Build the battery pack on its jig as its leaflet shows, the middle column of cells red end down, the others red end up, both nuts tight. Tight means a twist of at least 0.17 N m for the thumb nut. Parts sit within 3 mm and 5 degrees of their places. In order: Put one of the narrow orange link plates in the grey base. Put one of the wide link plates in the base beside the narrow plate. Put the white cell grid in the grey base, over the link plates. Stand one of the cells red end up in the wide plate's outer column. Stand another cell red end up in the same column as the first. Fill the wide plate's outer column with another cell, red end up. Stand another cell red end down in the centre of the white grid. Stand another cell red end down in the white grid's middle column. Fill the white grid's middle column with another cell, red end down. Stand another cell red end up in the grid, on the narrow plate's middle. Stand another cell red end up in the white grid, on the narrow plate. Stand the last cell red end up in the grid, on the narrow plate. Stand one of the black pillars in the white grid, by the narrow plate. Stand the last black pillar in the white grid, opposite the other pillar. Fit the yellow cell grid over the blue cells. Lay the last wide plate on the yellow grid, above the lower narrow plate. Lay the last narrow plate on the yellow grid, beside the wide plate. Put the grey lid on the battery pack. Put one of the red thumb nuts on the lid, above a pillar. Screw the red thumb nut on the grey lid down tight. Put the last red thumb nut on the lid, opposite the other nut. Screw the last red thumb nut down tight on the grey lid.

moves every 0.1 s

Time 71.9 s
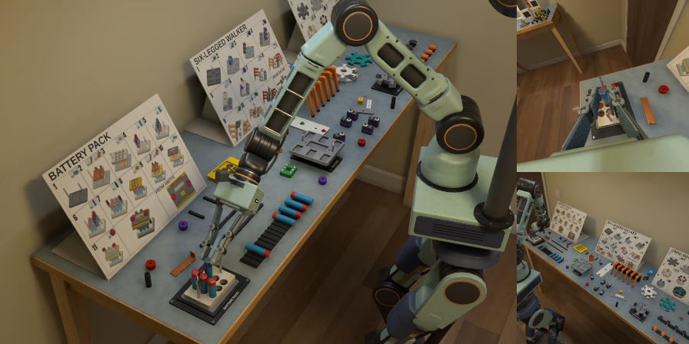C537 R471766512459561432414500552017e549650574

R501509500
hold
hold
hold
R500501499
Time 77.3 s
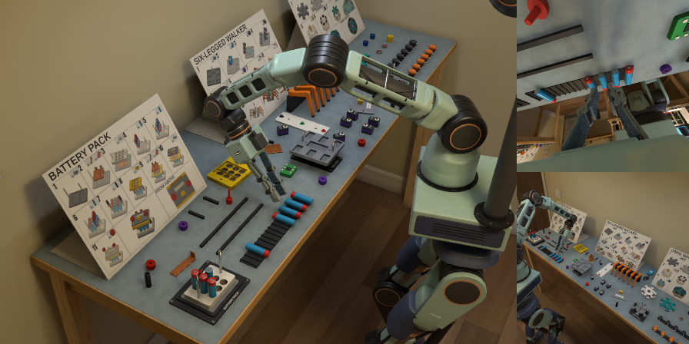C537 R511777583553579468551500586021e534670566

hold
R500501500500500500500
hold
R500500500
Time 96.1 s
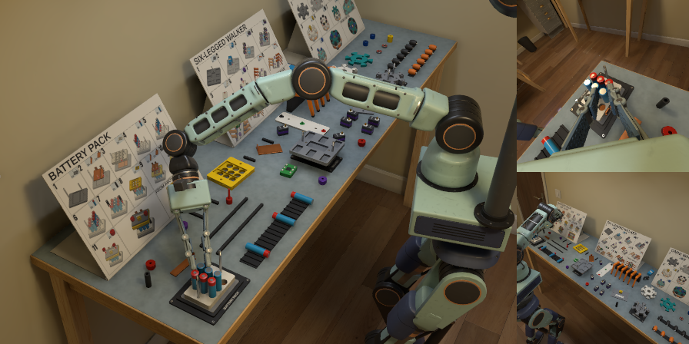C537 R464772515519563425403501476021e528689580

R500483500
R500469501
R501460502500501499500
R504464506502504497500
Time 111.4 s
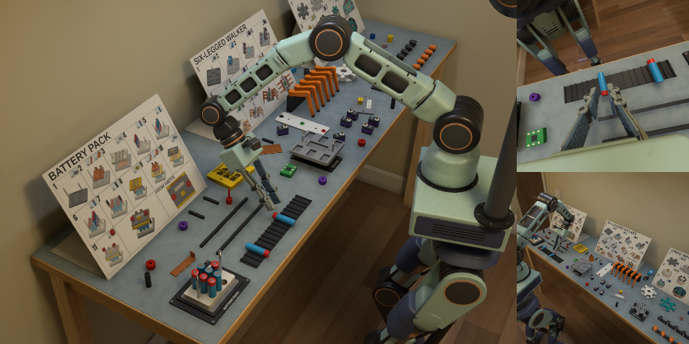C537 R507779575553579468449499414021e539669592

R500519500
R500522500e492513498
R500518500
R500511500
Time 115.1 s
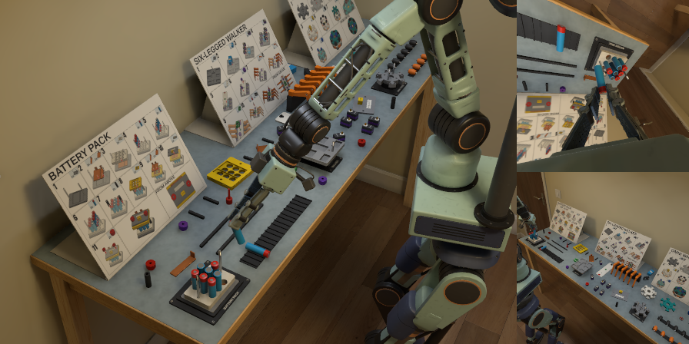C537 R485748524443581485512490401017e582628554

R495494487502497510500
R495493487501497509500
R495493487501497509500
R494497485502496511500
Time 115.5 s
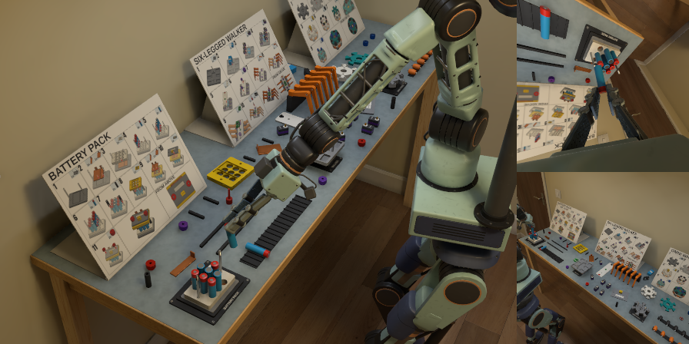C537 R484746518433573483518494402017e588629540

R492500482503495514500
R492509484503496513500
R495521489501497508500
R498533495500498504500
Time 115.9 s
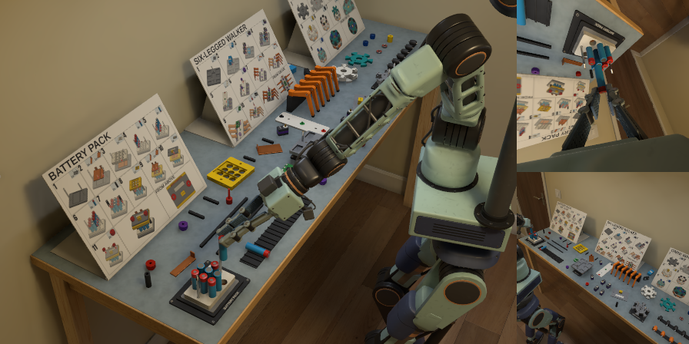C537 R481752512424562481524499403017e589638520

R499541499
R500538499
R500530500
R501518500
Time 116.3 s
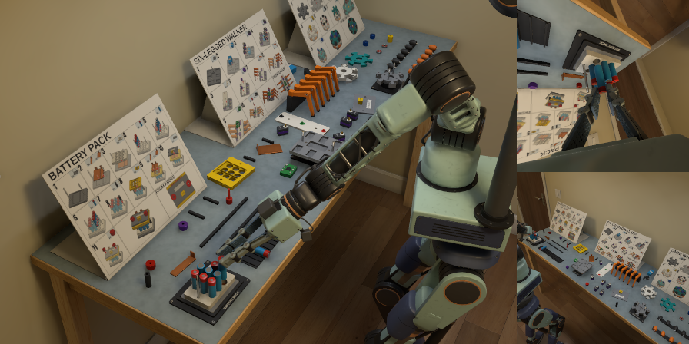C537 R481767512424562480525500403017e581650508

R501507500
R501501500
hold
hold
R500500500
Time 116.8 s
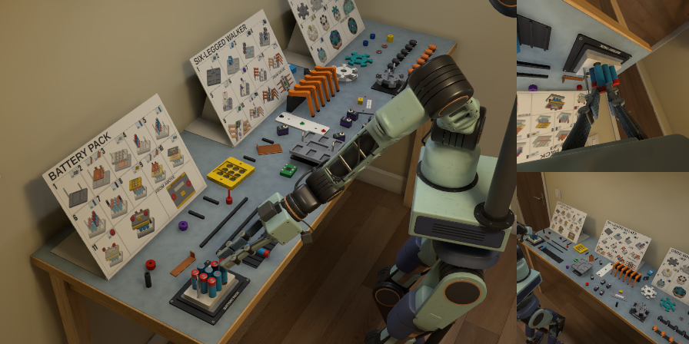C537 R481768512424562480525500403017e580652507

R500502500501500501500
R500504500
R500506499
R500508499
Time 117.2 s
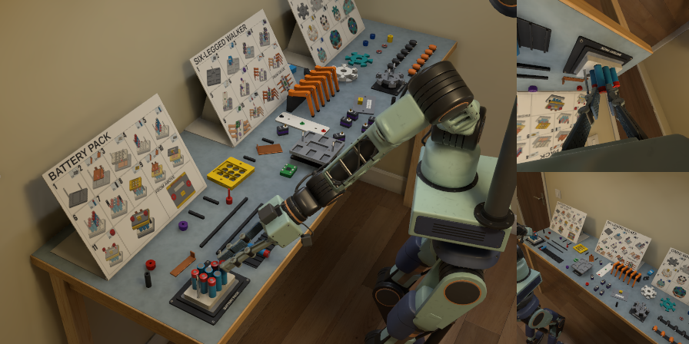C537 R481770512423561481524501403017e580654505

R500509500
R500508500
R500506500
R500503500
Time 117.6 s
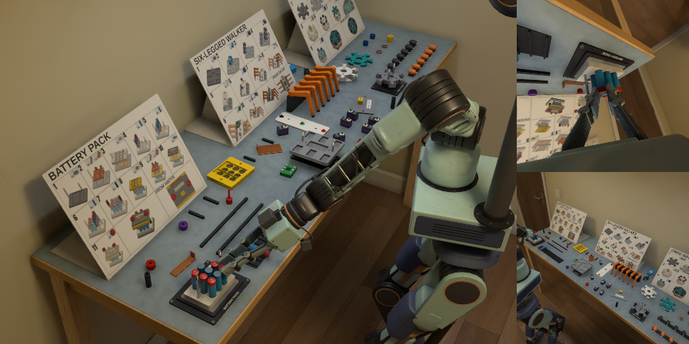C537 R481773512423561481525501403017e579657503

R500501500
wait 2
R500500500500500500510
R500500500500500500504
hold
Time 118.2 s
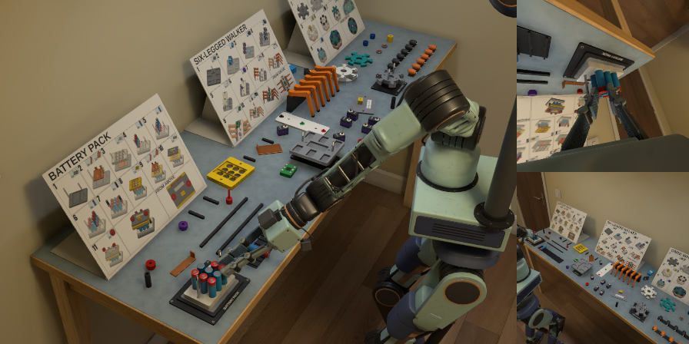C537 R481773512423561481525501403024e579657503

hold
R500499500
R500492500
R500482500
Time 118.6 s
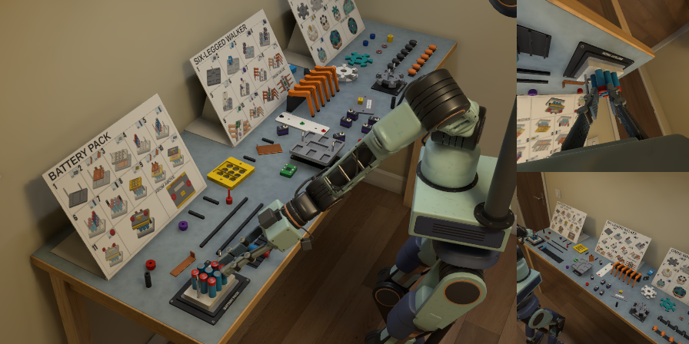C537 R481772512423561481524501403021e579656504

R501467501
R502460502500502499500
R506468506500506498500
R510482510500509497500
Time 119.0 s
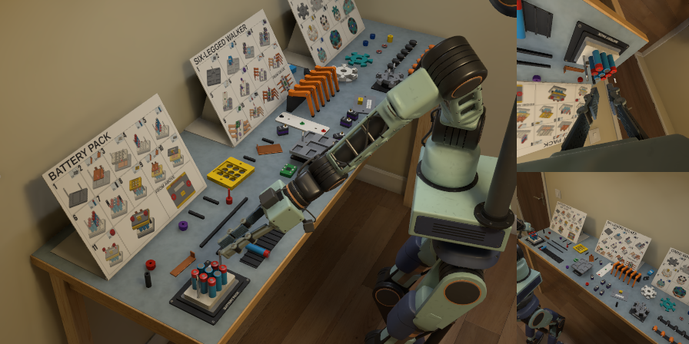C537 R482757513423562484521500402021e588644513

R515499515499513496500
R519512519499517495500
R521518520499519494500
R520518520499519494500
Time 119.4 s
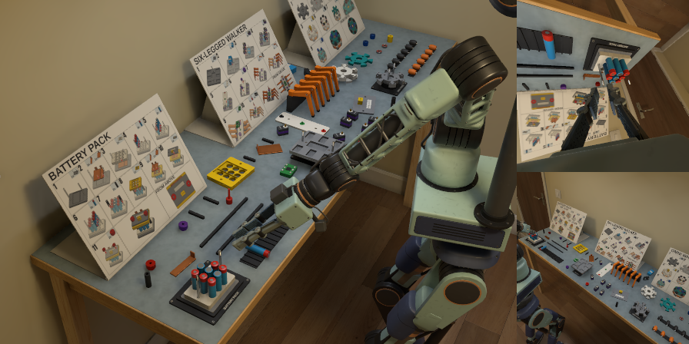C537 R490760520427568500498498400021e595644509

R520518521499519494500
R521519520500519494500
R522519520500519494500
R521518520499518494500
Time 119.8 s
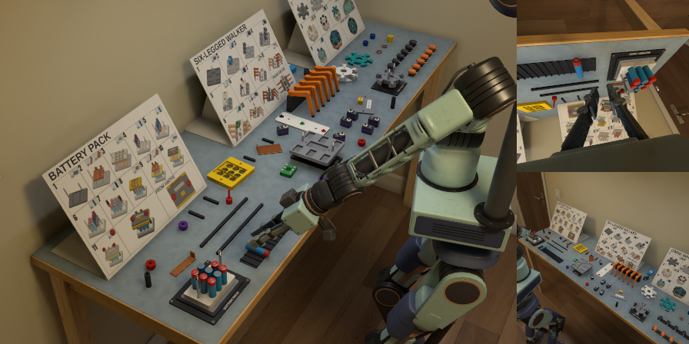C537 R499768530436574519469498405021e600650501

R518520519499516494500
R515520515499514495500
R510516510500510497500
R506511505500505498500
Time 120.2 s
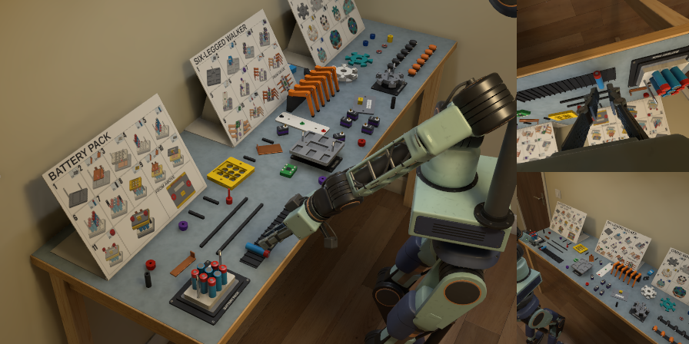C537 R506776536446578531451500413021e599655497

R503506502500502499500
hold
hold
R500500500
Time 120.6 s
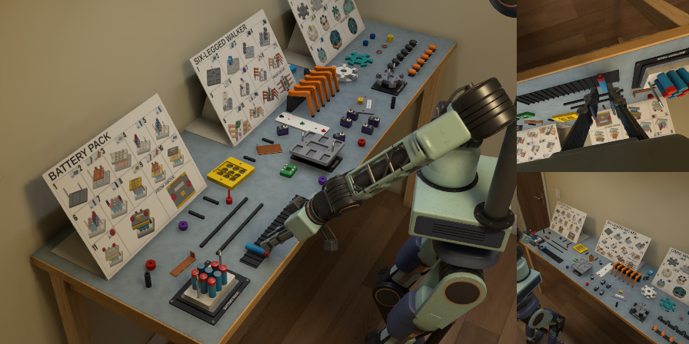C537 R506778537447579532449500414021e599656496

R500505500
R500512500500501500500
R499519500
R499522500
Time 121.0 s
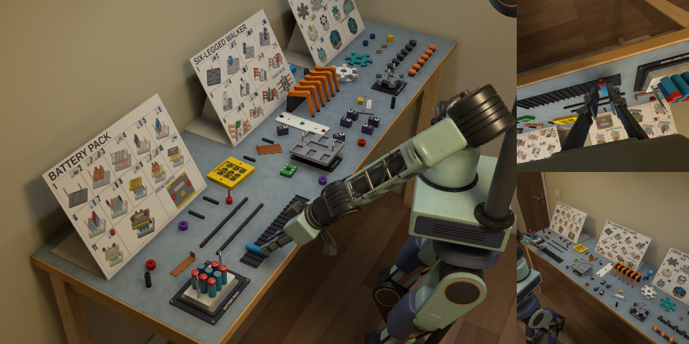C537 R506782537447579532448500414021e596660494

R500518500
R500511500
hold
hold
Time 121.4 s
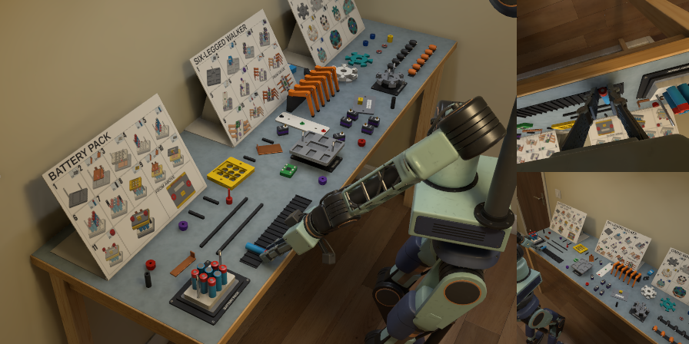C537 R506788537447579532448500414021e593664492

R501500500
R501500500500500500479
hold
hold
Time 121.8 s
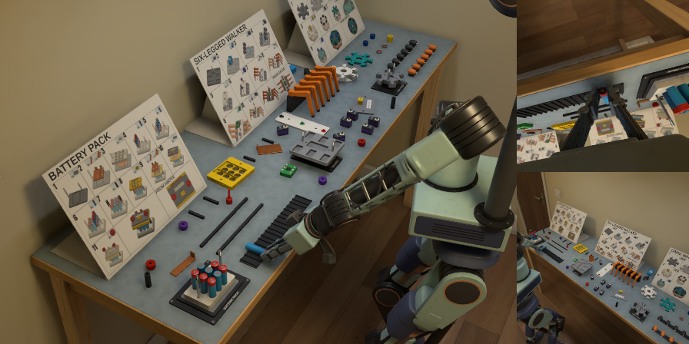C537 R506788537447579532448500414018e593664492

hold
hold
hold
R499490500
R499479499499500499500
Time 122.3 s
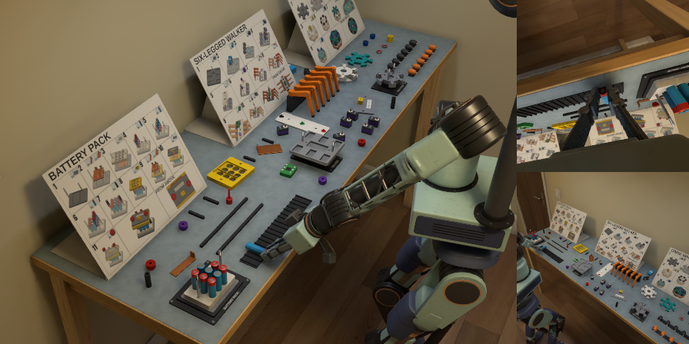C537 R506786537447579532448500414017e594663493

R497471498496502497500
R493469498493503495500
R489473497490505492500
R486479495488506490500e477469543
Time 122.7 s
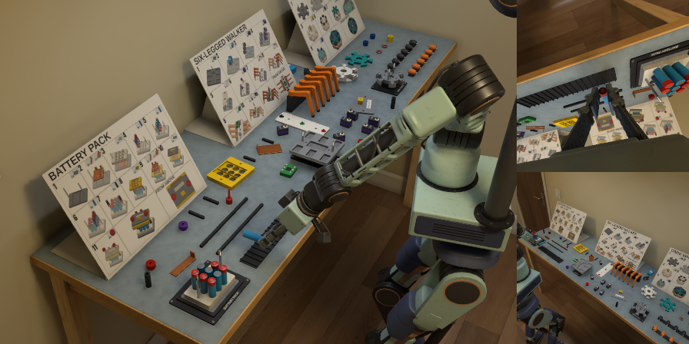C537 R504774536455585526444496417017e591647506

R484482494486507490500
R484483493485507490500
R484482494485507490500
R484482494485507489500
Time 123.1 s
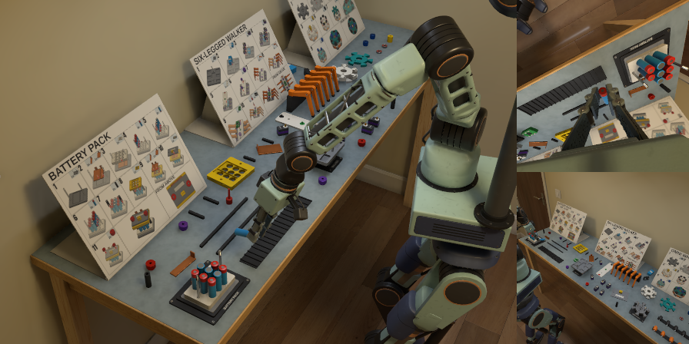C537 R497766533471595511434489425017e581639524

R485483493485507489500
R484483493484507489500
R485483493484506490500
R485483494484506490500
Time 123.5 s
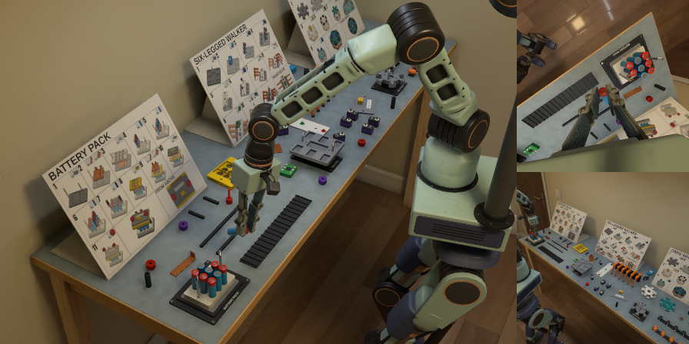C537 R490759530488599491425485436017e571638536

R484484494485507490500
R484484493485507489500e475513512
R485484493485507489500
R484483493485507489500
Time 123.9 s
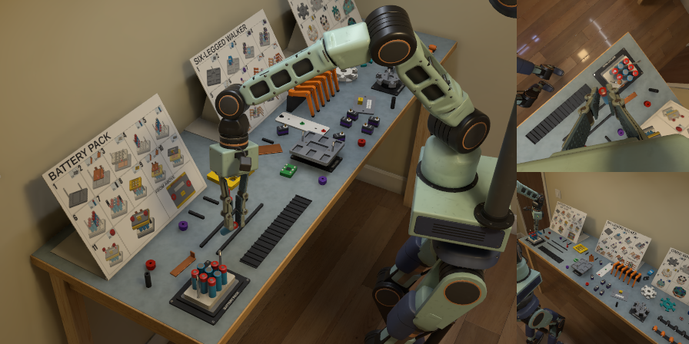C537 R483751527502595470416485448017e560644542

R484486494485507490500
R484488493485508490500
R485492493485508490500
R485495493485507489500
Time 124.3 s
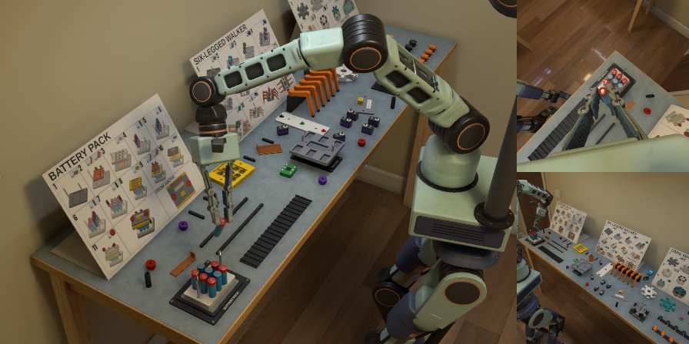C537 R476746524512585449409489460017e549652549

R484497494484507489500
R484498494485507490500
R486501494486507491500
R487506494488506492500
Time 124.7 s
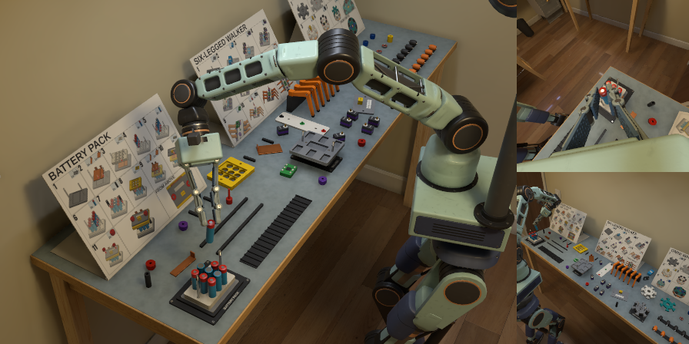C537 R470745521518570431404496471017e538664557

R490517496491504494500
R494529498494503497500e486525504
R498538499
R500541499
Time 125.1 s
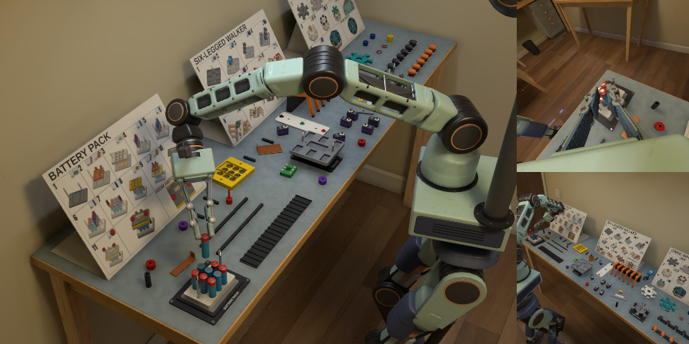C537 R467756520519561423403500476017e532675560

R500535500
R500524501
R500512501501500500500
R500503500
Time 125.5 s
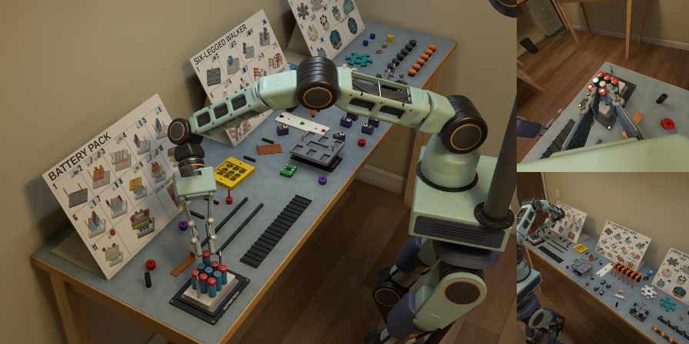C537 R467767520519562423403500476017e530681561

hold
hold
R500501500
R500503500500500499500
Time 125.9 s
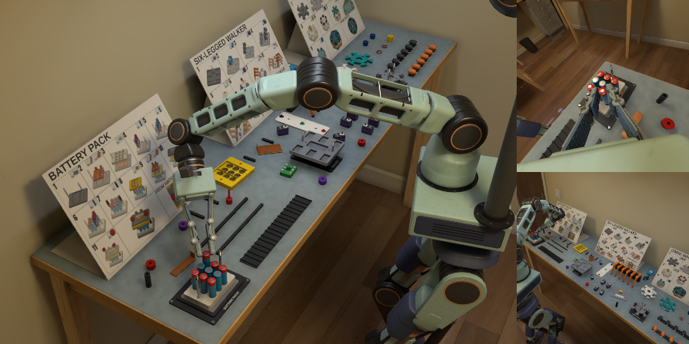C537 R467768520519562424403500476017e530681561

R500505500
R500507500
R500508500
R500509500
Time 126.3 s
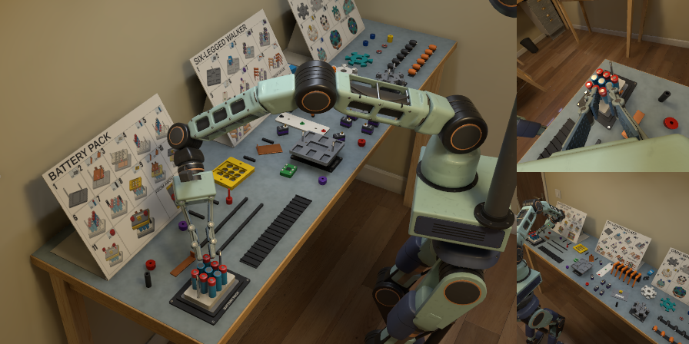C537 R467771520519562424403501476017e529683561

R500508500
R500505500
R500502500
hold
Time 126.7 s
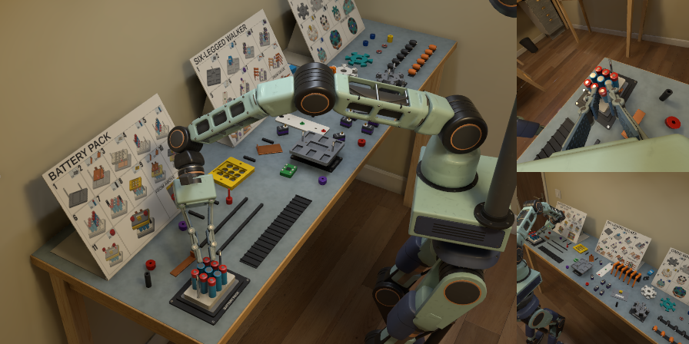C537 R467773520519562424403501476017e528685561

hold
R500500500500500500510
R500500500500500500504
hold
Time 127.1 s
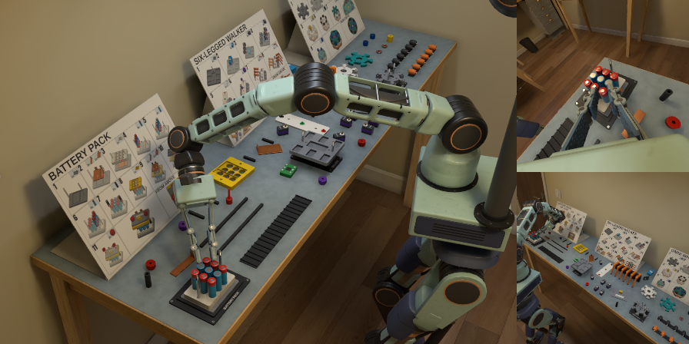C537 R467773520519562424403501476021e528685561

hold
R500495500
R500486500
R501474501e506484496
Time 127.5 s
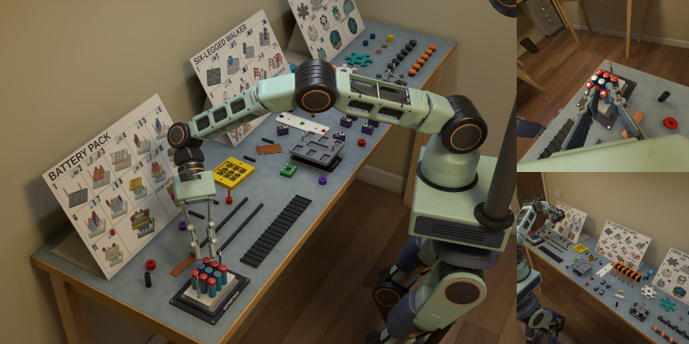C537 R467769520519562424403501476021e529683561

R502462502501500500500
R507460508502501499506
R514468518502502499500
R522481530503504499500
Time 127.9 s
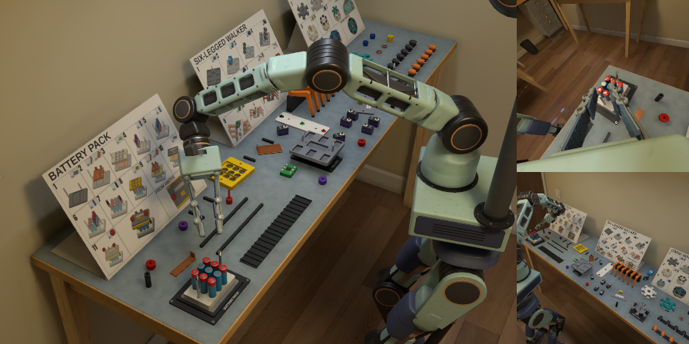C537 R471754525517564425402502479027e534670561

R528493539505505498500
R532500544506506498500e518472505
R533502545506506498500e517475505
R533502545506506498500e516477507
